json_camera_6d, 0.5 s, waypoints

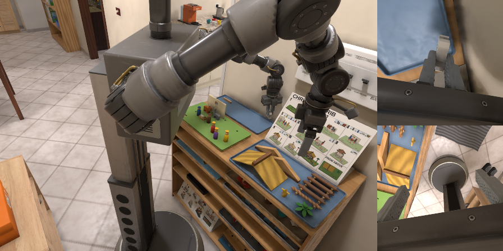R 347 44 724, -4 80 60, -34 55 -76, 110. L 495 -77 1443, 9 79 61, 99 -14 5, 15. Base. Camera 862, 4 -80 -59
{"right": {"position": [0.347, 0.044, 0.724], "rotation": [0.939, 0.234, -0.252, -0.342, 0.549, -0.763], "gripper": 0.110}, "left": {"position": [0.495, -0.077, 1.443], "rotation": [-0.124, -0.598, 0.792, 0.989, -0.144, 0.046], "gripper": 0.015}, "base": [0.000, 0.000, 0.000]}

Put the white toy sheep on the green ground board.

{"right": {"position": [0.346, 0.044, 0.724], "rotation": [0.939, 0.233, -0.253, -0.342, 0.549, -0.763], "gripper": 0.110}, "left": {"position": [0.380, -0.144, 1.408], "rotation": [-0.241, -0.586, 0.774, 0.970, -0.162, 0.180], "gripper": 0.000}, "base": [0.000, 0.000, 0.000]}
